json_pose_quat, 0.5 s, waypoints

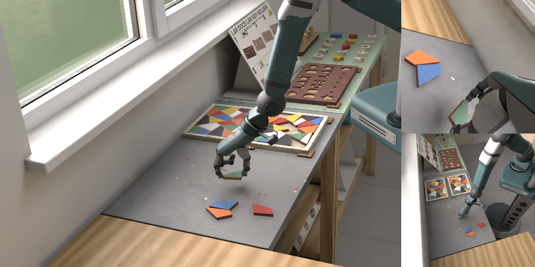R 283 469 46, 10 -3 -99, 32 95 0, 33, tips 15 13 125, 15 80 126, 6 43 69. Base. Camera -1030 974 866, 85 -28 -44, -34 -94 -8
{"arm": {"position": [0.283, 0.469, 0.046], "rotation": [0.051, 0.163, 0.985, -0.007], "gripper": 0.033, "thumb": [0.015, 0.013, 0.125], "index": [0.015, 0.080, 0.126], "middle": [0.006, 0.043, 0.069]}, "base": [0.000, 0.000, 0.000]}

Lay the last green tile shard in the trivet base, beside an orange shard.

{"arm": {"position": [0.331, 0.423, 0.050], "rotation": [0.051, 0.221, 0.974, -0.009], "gripper": 0.018, "thumb": [0.014, 0.017, 0.124], "index": [0.016, 0.076, 0.125]}}
